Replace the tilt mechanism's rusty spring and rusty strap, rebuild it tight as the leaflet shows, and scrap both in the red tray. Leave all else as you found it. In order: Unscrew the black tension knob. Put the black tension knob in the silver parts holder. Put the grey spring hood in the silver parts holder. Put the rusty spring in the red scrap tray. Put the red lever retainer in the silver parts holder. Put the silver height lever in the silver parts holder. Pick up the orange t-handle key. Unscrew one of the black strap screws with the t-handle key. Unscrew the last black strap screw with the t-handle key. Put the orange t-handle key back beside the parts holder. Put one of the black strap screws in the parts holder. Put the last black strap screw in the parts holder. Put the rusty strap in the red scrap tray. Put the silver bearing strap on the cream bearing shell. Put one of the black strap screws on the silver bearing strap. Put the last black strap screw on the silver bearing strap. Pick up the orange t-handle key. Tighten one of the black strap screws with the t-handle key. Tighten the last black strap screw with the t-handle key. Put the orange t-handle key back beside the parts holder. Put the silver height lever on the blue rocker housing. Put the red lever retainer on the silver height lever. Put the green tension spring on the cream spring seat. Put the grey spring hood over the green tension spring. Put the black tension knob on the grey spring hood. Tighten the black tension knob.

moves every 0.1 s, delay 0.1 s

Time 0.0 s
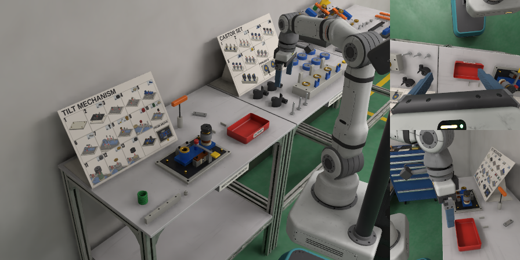C535 R586711640500600500449500414110e624639556

hold
B502500494
B508500479
B514499459
R500501502 B517500447
B515500446
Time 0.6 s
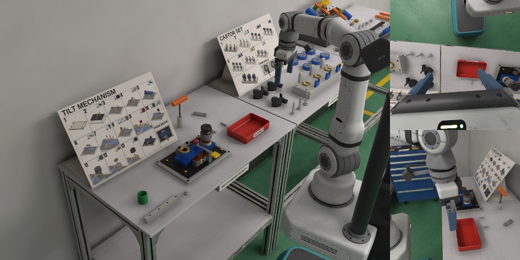C535 R588711646500600500444500417110e621639560

B510500455
hold
hold
R500499499
R499500500
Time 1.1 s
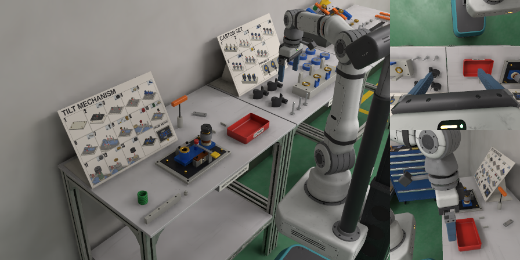C535 R593711650500600500438500421110e619639562

hold
R500500499
hold
hold
hold
R491501495500504500496 B500500500
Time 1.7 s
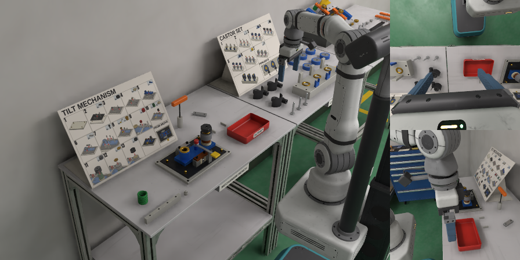C535 R593711650500600500438500421110e619639562

R480502490500510500489
R467503484500518500500
R459504480500525500487
R455504478500532500500
R453504478500537501492
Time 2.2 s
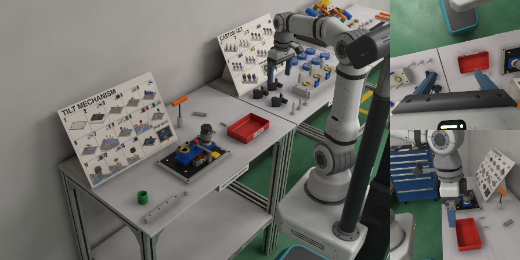C535 R578713642501600500417501444091e619639560

R454504478500539501500
R456505478500540501494
R458504479500540501500
R459504481500540501493
R460504481500540501500
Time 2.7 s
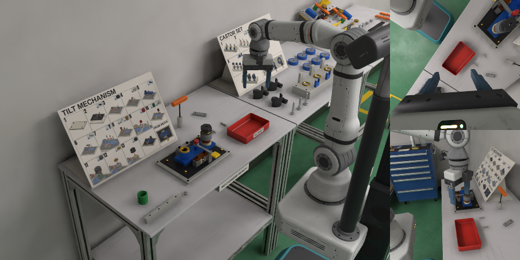C535 R554715631501600501401501513073e615640563

R460504481499540501494
R460503481499540501500
R459504480500540501494
R458504480500540501500
R457504479500540501500
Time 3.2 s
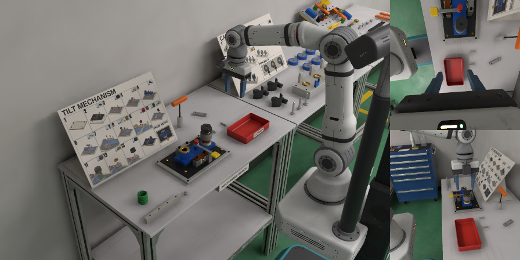C535 R533717620500600500436500577058e606641567

R455505478500540501500
R455508478500538501500
R461516481499533501500
R468524485499527500500
R481528491500520500500
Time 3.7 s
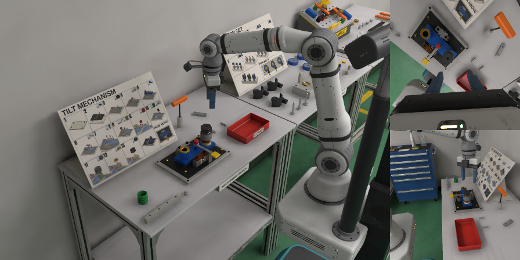C535 R511723609500600500497500600058e591645570

R491526496500514501500
R498519499500507501500
R500512500
R500506500
hold
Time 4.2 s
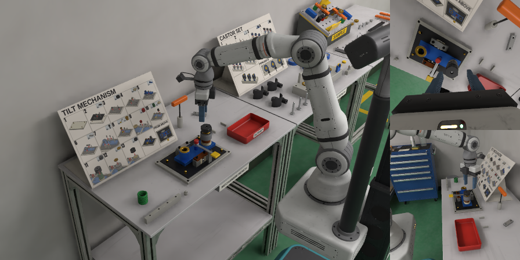C535 R507734607500600500515500599058e588646571

hold
hold
hold
R503509497500502500500
R506519494500504500500
R508525492500505501500
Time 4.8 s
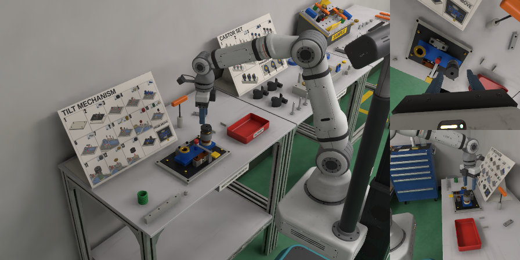C535 R508738606500600500517500598058e588646571

R507526493500505501500
R504520496
R501513498
R501506500
R501502500
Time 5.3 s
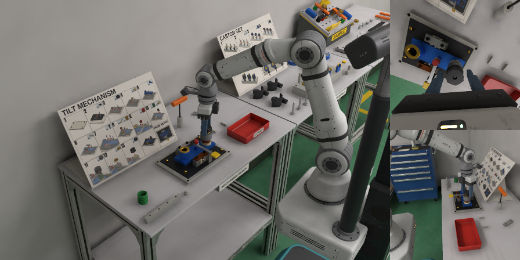C535 R510747604499600500522500598058e587646571

R500500500
R500500500500500500471
hold
hold
R500499500
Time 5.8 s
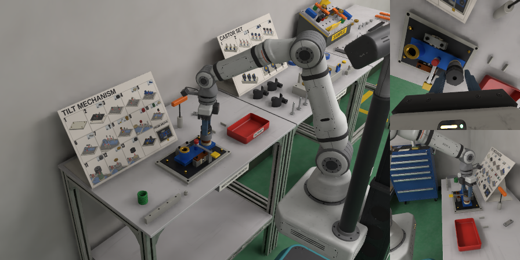C535 R510747604499600500522500598039e587646571

hold
hold
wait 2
R500499500500477500500
R500499500500453500500
R500499500501442500500
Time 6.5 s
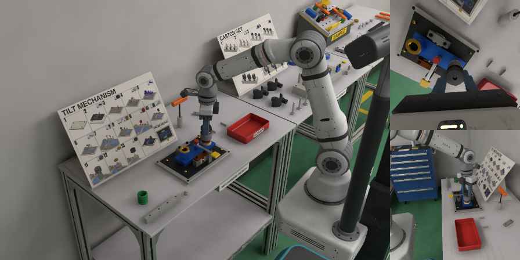C535 R510747604499600500490500599038e587646571

R500499500501442500500
R500499500501443500500
R500499500501443500500
R500499500501442500500
R500499500501442500500
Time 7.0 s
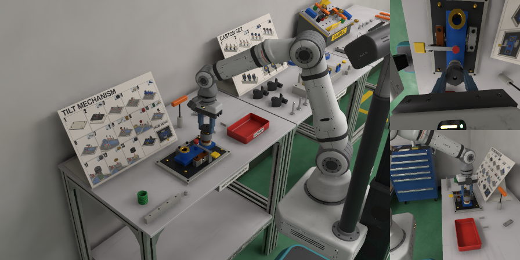C535 R510747604500600499408500539038e587646571

R500499500501443501500
R500499500501443501500
R500499500501443501500
R500499500501443501500
R500499500501443501500
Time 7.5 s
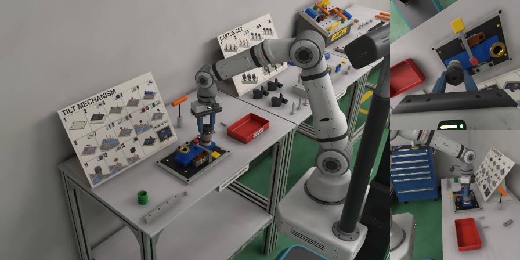C535 R510747604500600499421500439038e587646571

R500499500501443501500
R500499500501443501500
R500499500500443501500
R500499500500443501500
R500499500500443501500
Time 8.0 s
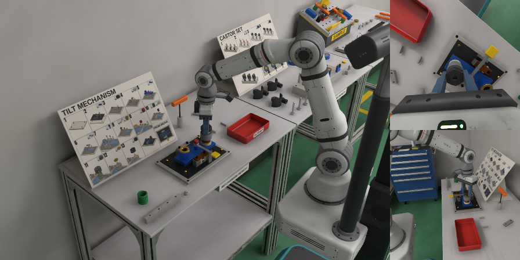C535 R510747604500600500514500401038e587646571

R500499500500443501500
R500499500500443501500
R500499501500443501500
R500499501500443501500
R500499501500443501500
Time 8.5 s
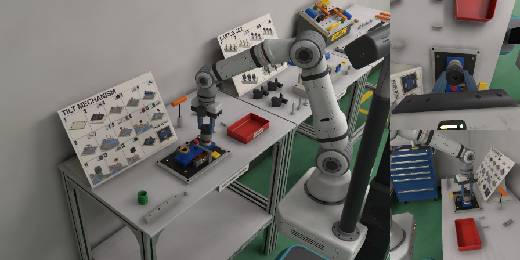C535 R510747604500600500593500464038e587646571

R500499501500443501500
R500499501500443501500
R500499501500443500500
R500499501500442500500
R500499501500446500500
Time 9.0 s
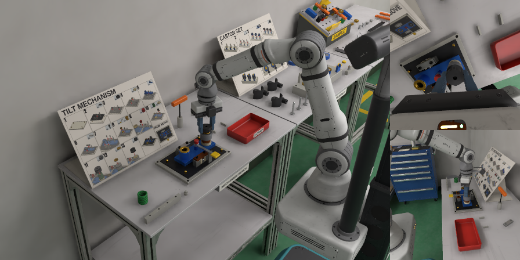C535 R510747604500600500577500563038e587646571

R500499501500466500500
hold
hold
hold
R500499501500500500514
hold
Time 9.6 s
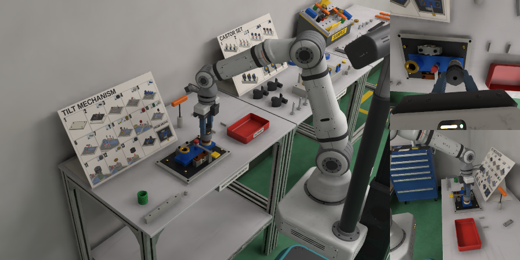C535 R510747604500600500555500584038e587646571

hold
hold
R500500499500514500500
R500500499500537500500
R500500500500553500500
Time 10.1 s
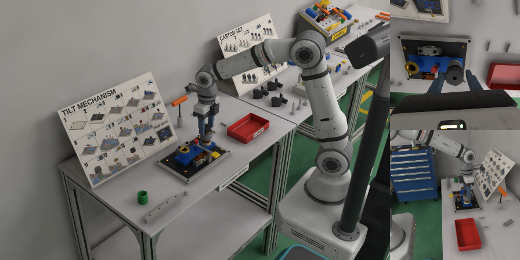C535 R510746604500600500567500575052e587646571

R500500500500558500500
R500500500500559500500
R500500500500559500500
R500500500499559500500
R500500500499559501500
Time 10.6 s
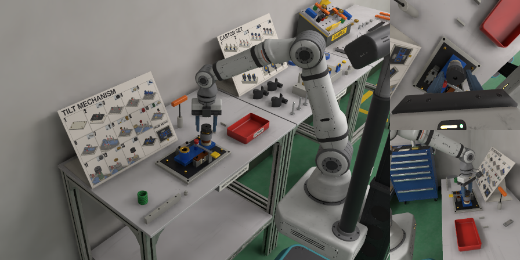C535 R510746604500600500597500477052e587646571

R501500500500558500500
R501499500500558500500
R500500500500559500500
R500500500499559500500
R500500500499559500500
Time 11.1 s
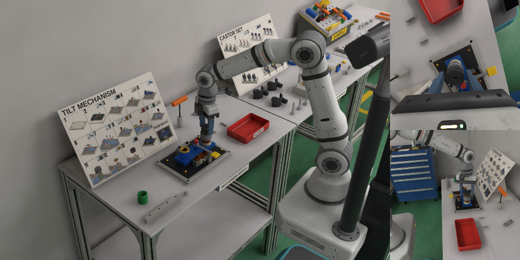C535 R510747604499600500525501403052e587646571

R500500500499559500500
R500500500500559500500
R500500500500559500500
R500499500499559500500
R500499500499559500500
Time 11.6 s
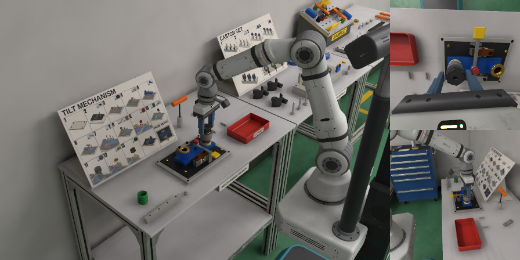C535 R510747604499600500425500434052e587646571

R500500500500558500500
R500500499500558500500
R500500500500559500500
R500500500499559500500
R500500500499559500500
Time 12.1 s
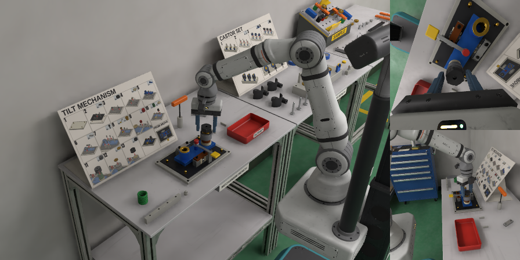C535 R510747604500600500406500535052e587646571

R501499500500559500500
R500499500500546500477
R500500500500523501500
R500500500
hold
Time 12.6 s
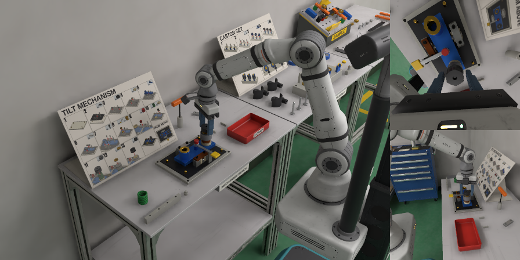C535 R510747604499600500456500590048e587646571

hold
hold
hold
hold
R500500500500475500500
R500500500501451500500
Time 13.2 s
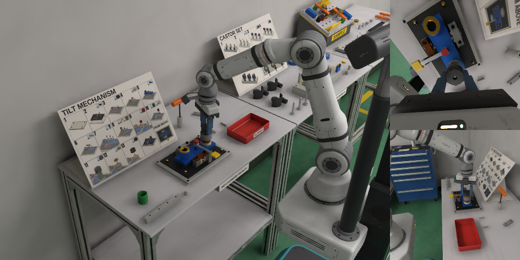C535 R510746604499600500444500583039e587646571

R500500500501442500500
R500500500501442500500
R500500500501441500500
R500500500501441500500
R500500500501441500500
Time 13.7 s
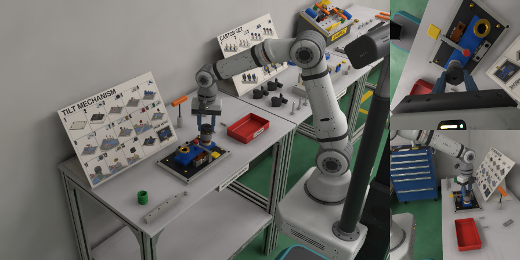C535 R510746604500600499401500489039e587646571

R500500500501441501500
R500500500501441501500
R500500500501441501500
R500500500501441501500
R500500500501441501500
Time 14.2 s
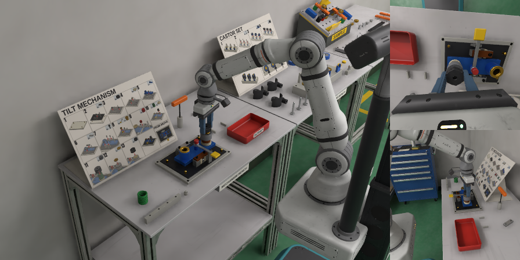C535 R510746604500600500464500407039e587646571

R500500500501441501500
R500500500501441501500
R500500500501441501500
R500500500500441501500
R500500501500441501500
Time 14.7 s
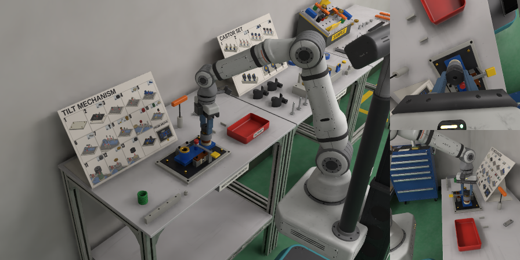C535 R510746604500600500566500425039e587646571

R500500501501441501500
R500500501500441501500
R500500501500441501500
R500500501501441501500
R500500501500441501500
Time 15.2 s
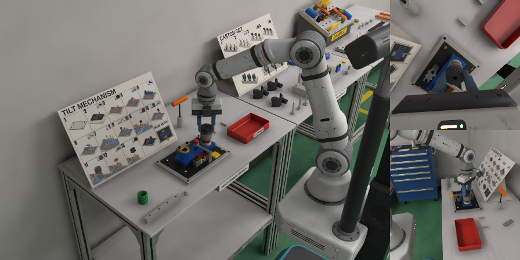C535 R510746604500600500597500524039e587646571

R500500501500441501500
R500500501500445501500
R500500501500466501500
R500500501500487501500
hold
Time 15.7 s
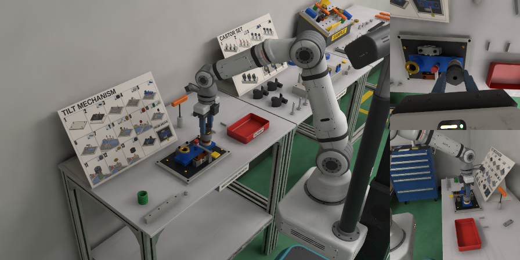C535 R510746604500600500555500584039e587646571

hold
R500500500500501501513
hold
hold
hold
hold
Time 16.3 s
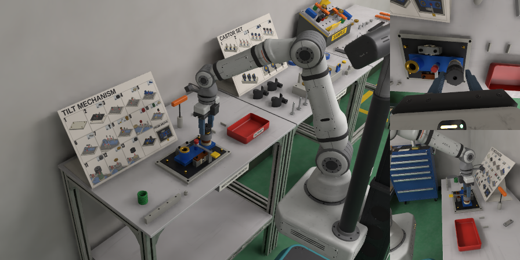C535 R510746604499600500555500583052e587646571

hold
R500500500500504500500
R500500500500524500500
R500500500500546500500
R500500500499557500500
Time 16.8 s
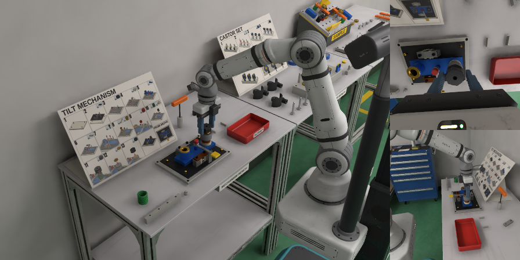C535 R510746604499600500580500560052e587646571

R500500500499558500500
R500500500500559500500
R500499500500559500500
R500499500500559500500
R500500500499559500500
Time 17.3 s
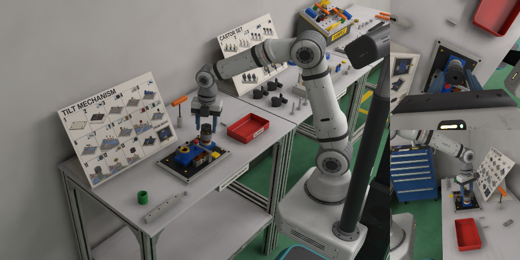C535 R510746604499600500590501457052e587646571

R500500500499559500500
R501500500500559500500
R500500500500558500500
R500500500499558500500
R500500500499559500500
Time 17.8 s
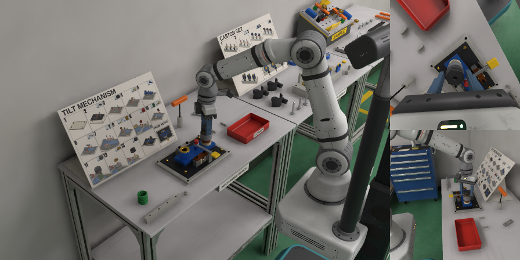C535 R510746604499600500504500400052e587646571

R500500500500559500500
R500499500500559500500
R500500500499559500500
R500500500499559500500
R500500500500559500500
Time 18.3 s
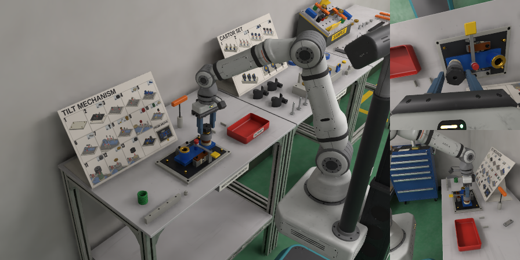C535 R510746604500600500413500451052e587646571

R500499500500559500500
R500499500500559500500
R500500500500559501500
R500500500500558501500
R501500500499558500500
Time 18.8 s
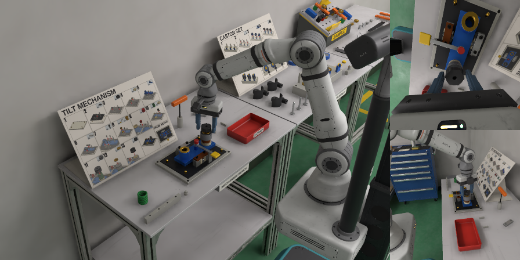C535 R510746604499600500416499555052e587646571

R500500500499555500477
R500500500500535500500
R500499500500513500500
hold
R500500500
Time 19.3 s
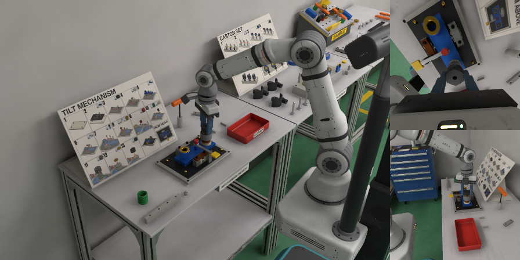C535 R510746604500600500456500590039e587646571

hold
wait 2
R500500500500476500500
R500500500501451500500
R500500500501441500500
R500500500501441500500
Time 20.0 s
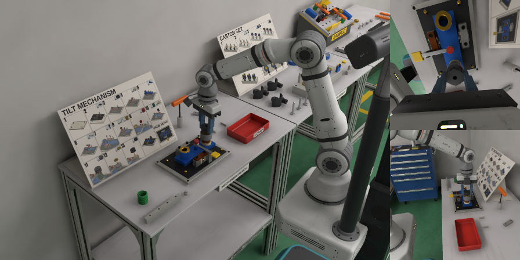C535 R510746604500600500420500561039e587646571

R500500500501442500500
R500500500501441500500
R500500500501441501500
R500500500500441501500
R500500500501441501500
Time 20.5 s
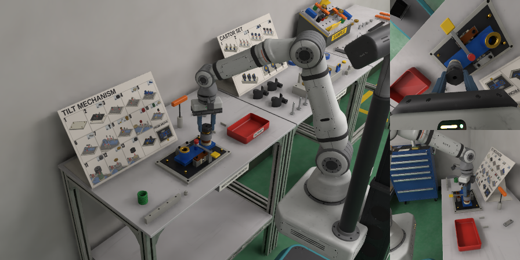C535 R510746604500600500409500458039e587646571

R500500500501441501500
R500500500500441500500
R500500500500441500500
R501500500500441501500
R501500500500441500500
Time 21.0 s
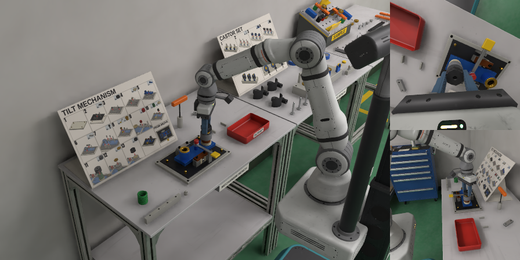C535 R510746604500600500496500400038e587646571

R501500500500441500500
R501500500500441500500
R500500500501441500500
R500500501501441500500
R500500501500441500500
